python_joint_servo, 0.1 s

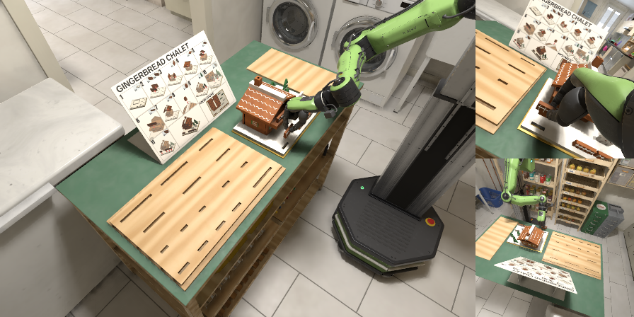R joints -7 46 112 -98 100, 401 -486 109, 18 -13 -98, 2 -99 13, 0, tips 16 37 124, 17 55 126, 6 45 62, -10 43 56. Torso joints 807. Base. Camera 1078 -210 836, -50 -37 -78, -58 81 -1
arm.servo_j([-0.121, 0.803, 1.952, -1.712, 1.747])
arm.gripper.move(0.000)
arm.move_thumb(0.016, 0.037, 0.124)
arm.move_index(0.017, 0.055, 0.126)
arm.move_middle(0.006, 0.045, 0.062)
arm.move_ring(-0.010, 0.043, 0.056)
torso.move(0.807)
base.move(0.000, 0.000, 0.000)

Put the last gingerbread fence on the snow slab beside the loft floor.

arm.servo_j([-0.115, 0.805, 1.964, -1.730, 1.743])
arm.move_thumb(0.018, 0.045, 0.121)
arm.move_index(0.018, 0.045, 0.122)
torso.move(0.779)
